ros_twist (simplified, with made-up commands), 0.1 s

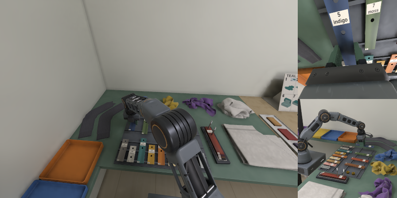R 509 330 79, 13 1 -99, 3 -100 -1, 35. Base. Camera 27 176 628, 80 9 -60, 11 -99 0

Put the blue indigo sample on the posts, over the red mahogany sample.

twist: {linear: {x: -0.022, y: -0.226, z: 0.037}, angular: {x: -0.03, y: 0.03, z: 0.05}}
gripper: {position: 0.029}
cmd_vel: {linear: {x: 0.000, y: 0.000}, angular: {z: 0.00}}
